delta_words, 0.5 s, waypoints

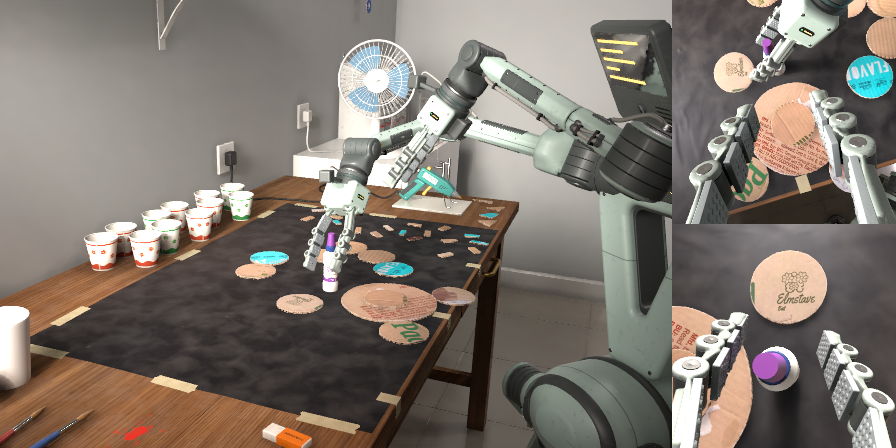R -14 443 1231, -29 80 -53, -68 21 70, 60. L 122 261 1192, -47 84 28, 50 0 86, 45. Camera 508, 1 29 96, 100 -2 0

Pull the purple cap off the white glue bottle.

R right 15 down 25 away 15 tipnear 15 ccw 7 tipleft 28 close 1 L right 0
